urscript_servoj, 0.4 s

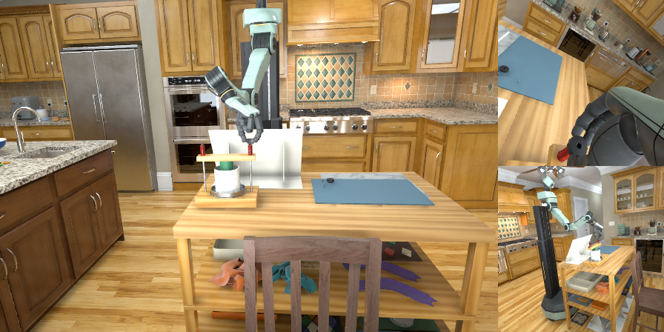R joints 24 43 71 38 -104 -68, 708 -148 261, -1 0 -100, 55 83 0, 24, tips 19 35 148, 31 78 149, 7 77 149, -14 49 71. Torso joints 842. Base. Camera 1943 -246 496, -96 7 -27, 9 100 -3
servoj([0.4237, 0.7549, 1.2385, 0.6561, -1.8172, -1.1827])
rq_move(202)
set_thumb([0.019, 0.035, 0.148])
set_index([0.031, 0.078, 0.149])
set_middle([0.007, 0.077, 0.149])
set_ring([-0.014, 0.049, 0.071])
set_torso([0.842])
set_base([0.000, 0.000, 0.0000])

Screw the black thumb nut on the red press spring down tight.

servoj([0.3744, 0.5664, 1.5978, 0.3903, -1.6355, -0.5539])
rq_move(235)
set_thumb([0.022, 0.054, 0.143])
set_index([0.029, 0.068, 0.147])
set_middle([0.007, 0.067, 0.146])
set_ring([-0.014, 0.050, 0.068])
set_base([0.000, 0.000, -0.0002])
